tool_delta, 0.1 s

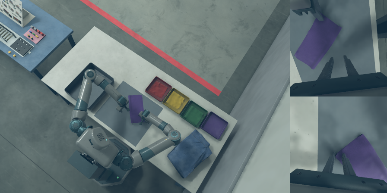R 94 2163 527, -3 100 3, -77 -4 64, 28. L -112 2078 616, 0 100 0, -63 0 -78, 42. Base. Camera 2976, 5 94 34, 100 -5 0

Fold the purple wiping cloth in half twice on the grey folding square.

R500504504499500499497 L500500500 B500500500
